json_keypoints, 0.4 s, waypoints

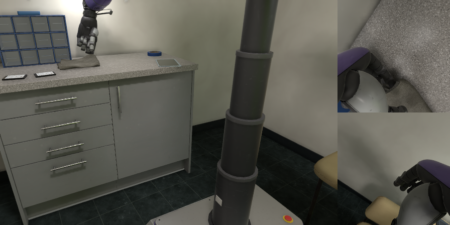R 660 77 1328, 0 0 -100, 100 0 0, 168, tips 26 -18 216, 37 182 218, 7 183 219, -22 184 213, -49 181 180. L -368 1068 973, -26 -69 -68, 3 -71 71, 33, tips 27 -40 217, 27 -124 219, 11 -76 129, -17 -71 115, -38 -69 104. Camera -663 -636 1231, 43 82 -39, 89 -46 0
{"right": {"points": [660.3, 76.9, 1448.0, 566.4, 77.1, 1328.0, 754.4, 77.0, 1328.0], "thumb": [26.2, -18.5, 216.2], "index": [36.9, 182.4, 218.3], "middle": [6.9, 183.1, 219.3], "ring": [-21.9, 183.8, 212.8], "little": [-49.1, 180.7, 180.0]}, "left": {"points": [-336.8, 1150.3, 1054.9, -367.5, 1049.0, 992.3, -368.9, 1086.7, 954.7], "thumb": [26.8, -40.4, 216.8], "index": [27.2, -124.0, 218.8], "middle": [11.1, -75.8, 128.8], "ring": [-17.4, -70.6, 114.6], "little": [-37.5, -68.7, 103.7]}}

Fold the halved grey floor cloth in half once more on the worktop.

{"right": {"points": [660.1, 76.7, 1448.3, 566.2, 76.8, 1328.2, 754.2, 76.7, 1328.3]}, "left": {"points": [-340.2, 1150.5, 1049.8, -371.2, 1053.2, 983.4, -372.2, 1083.0, 953.5], "thumb": [27.0, -49.9, 217.0], "index": [26.7, -115.9, 218.2], "middle": [11.2, -75.7, 128.3], "ring": [-17.3, -70.6, 114.6], "little": [-37.1, -68.9, 103.6]}}
